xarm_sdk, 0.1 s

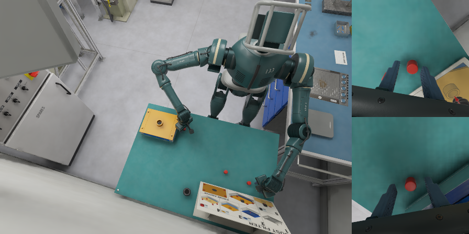R 380 -313 27, 0 0 -100, 87 -50 0, 54. L 622 200 28, -1 -1 -100, 82 57 -1, 40. Base. Camera 817 -179 1251, -37 -16 -91, -28 96 -5
right.set_servo_cartesian([380.0, -313.4, 27.2, -179.7, 0.0, 60.2])
right.set_gripper_position(421)
left.set_servo_cartesian([621.5, 199.9, 27.8, -179.6, 0.1, 125.0])
left.set_gripper_position(313)
base.move(0.0, 0.0, 0.0)

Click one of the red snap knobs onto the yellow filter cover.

right.set_servo_cartesian([380.4, -313.7, 16.1, -179.9, -0.2, 60.3])
left.set_servo_cartesian([622.1, 200.6, 16.3, -179.8, 0.3, 125.0])
